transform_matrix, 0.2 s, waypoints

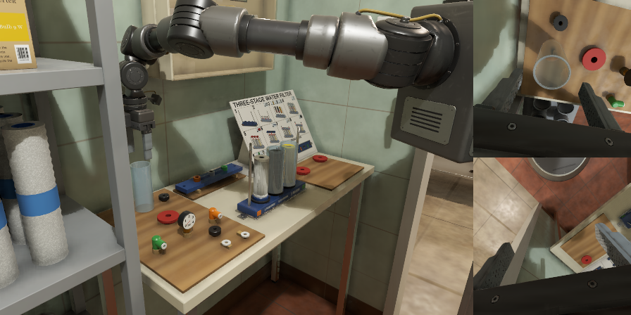R 291 -125 422, 0 0 -100, 0 100 0, 110. L 482 701 177, 0 0 -100, -88 -48 0, 76. Base. Camera -445 726 481, 89 -30 -34, -31 -95 1
right matrix: -1.000 0.002 0.000 0.291 0.002 1.000 0.001 -0.125 0.000 0.001 -1.000 0.422; gripper: 0.110
left matrix: 0.483 -0.875 -0.001 0.482 -0.875 -0.483 -0.005 0.701 0.004 0.003 -1.000 0.177; gripper: 0.076
base: 0.000 0.000 0.000

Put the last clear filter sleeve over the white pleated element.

right matrix: -1.000 0.002 0.000 0.291 0.002 1.000 0.002 -0.126 0.000 0.002 -1.000 0.423
left matrix: 0.482 -0.876 0.001 0.483 -0.876 -0.482 -0.002 0.701 0.002 0.000 -1.000 0.176
